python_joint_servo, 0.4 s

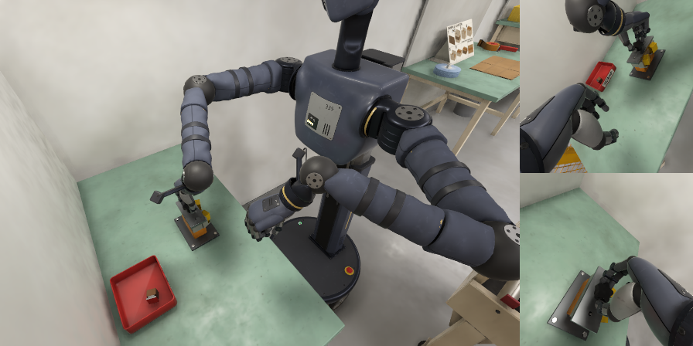R joints 95 8 -107 75 83 -109 154, 563 -94 121, 1 0 -100, 1 -100 0, 30, tips 15 24 124, 25 70 126, 5 68 125, -10 43 56, -22 42 51. L joints 83 62 -75 128 71 -68 36, 466 166 202, 0 0 -100, -84 54 0, 22, tips 15 -21 124, 16 -73 125, 7 -43 74, -10 -40 66, -22 -39 59. Torso joints 727. Base. Camera 688 466 737, -43 -60 -68, -81 59 -1
right.servo_j([1.651, 0.143, -1.863, 1.301, 1.441, -1.904, 2.681])
right.gripper.move(0.030)
right.move_thumb(0.015, 0.024, 0.124)
right.move_index(0.025, 0.070, 0.126)
right.move_middle(0.005, 0.068, 0.125)
right.move_ring(-0.010, 0.043, 0.056)
right.move_little(-0.022, 0.042, 0.051)
left.servo_j([1.440, 1.077, -1.315, 2.234, 1.241, -1.183, 0.622])
left.gripper.move(0.022)
left.move_thumb(0.015, -0.021, 0.124)
left.move_index(0.016, -0.073, 0.125)
left.move_middle(0.007, -0.043, 0.074)
left.move_ring(-0.010, -0.040, 0.066)
left.move_little(-0.022, -0.039, 0.059)
torso.move(0.727)
base.move(0.000, 0.000, 0.000)

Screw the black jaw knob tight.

right.servo_j([1.651, 0.143, -1.862, 1.300, 1.442, -1.906, 2.679])
right.gripper.move(0.056)
right.move_thumb(0.015, 0.012, 0.124)
right.move_index(0.024, 0.082, 0.125)
right.move_middle(0.006, 0.083, 0.125)
right.move_ring(-0.010, 0.042, 0.062)
right.move_little(-0.021, 0.039, 0.058)
left.move_middle(0.007, -0.044, 0.073)
left.move_ring(-0.010, -0.041, 0.065)
left.move_little(-0.021, -0.039, 0.058)
